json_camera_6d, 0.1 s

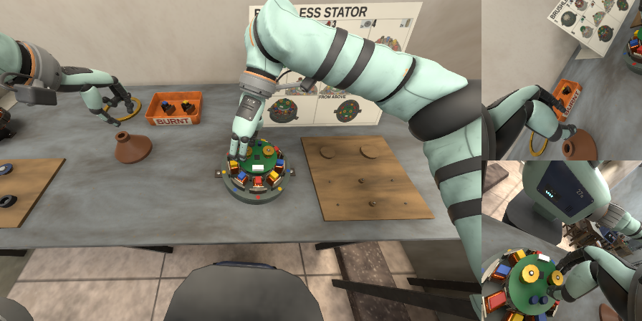R 13 -23 353, 1 54 84, -52 72 -46, 30, tips 13 18 104, 20 60 105, 6 61 105. L -249 -96 340, 1 54 84, -32 80 -51, 16, tips 13 -19 104, 13 -59 105, 6 -36 62. Base. Head 3 41. Camera 1231, -1 -54 -84
{"right": {"position": [0.013, -0.023, 0.353], "rotation": [0.851, 0.437, -0.290, -0.525, 0.718, -0.458], "gripper": 0.030, "thumb": [0.013, 0.018, 0.104], "index": [0.020, 0.060, 0.105], "middle": [0.006, 0.061, 0.105]}, "left": {"position": [-0.249, -0.096, 0.340], "rotation": [0.949, 0.258, -0.184, -0.316, 0.798, -0.513], "gripper": 0.016, "thumb": [0.013, -0.019, 0.104], "index": [0.013, -0.059, 0.105], "middle": [0.006, -0.036, 0.062]}, "base": [0.000, 0.000, 0.000], "head": [0.059, 0.721]}

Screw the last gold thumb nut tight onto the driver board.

{"right": {"position": [0.013, -0.023, 0.353], "rotation": [0.853, 0.430, -0.297, -0.522, 0.721, -0.456], "gripper": 0.030, "thumb": [0.013, 0.017, 0.105], "index": [0.020, 0.060, 0.105], "middle": [0.006, 0.061, 0.105]}, "left": {"position": [-0.248, -0.096, 0.340], "rotation": [0.949, 0.258, -0.183, -0.316, 0.798, -0.513], "gripper": 0.016, "thumb": [0.014, -0.019, 0.104], "index": [0.013, -0.059, 0.105], "middle": [0.005, -0.037, 0.062]}, "base": [0.000, 0.000, 0.000], "head": [0.059, 0.722]}
